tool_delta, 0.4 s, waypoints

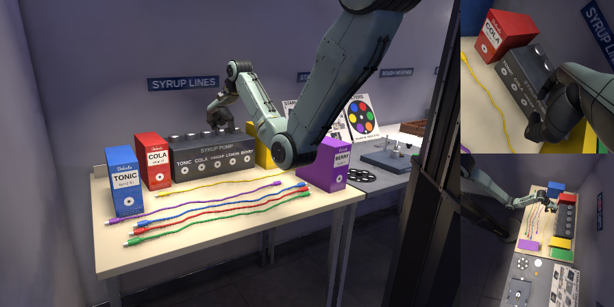R -31 287 1068, 17 98 11, -71 4 70, 18, tips 22 29 129, 23 79 131, 8 52 90, -13 48 80. Base. Camera 1364, 0 33 94, 100 1 0

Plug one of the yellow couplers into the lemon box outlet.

R430459577504491520496t501503500i500500500m500500500r500500500 B500500500
